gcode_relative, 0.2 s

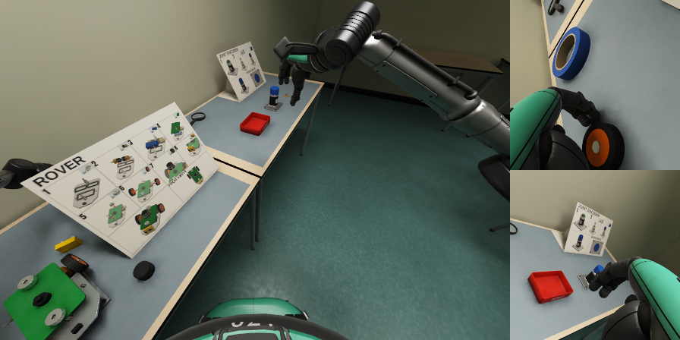R 605 -112 1146, 35 7 -94, 91 21 35, 66, tips 15 6 124, 24 87 126, 6 87 125, -10 40 66, -21 39 59. L 546 602 817, 15 25 -96, -87 48 0, 70, tips 15 -5 124, 24 -89 125, 6 -89 125, -10 -40 66, -21 -39 60. Base. Head -2 42. Camera 117 -2 1343, 68 -2 -73, -3 -100 0

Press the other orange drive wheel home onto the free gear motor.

T1 G91 G1 X0.0 Y0.0 Z0.0 A0.0 B0.0 C0.0 S66.3
T2 G91 G1 X0.2 Y0.2 Z-0.6 A0.0 B0.0 C0.0 S69.9
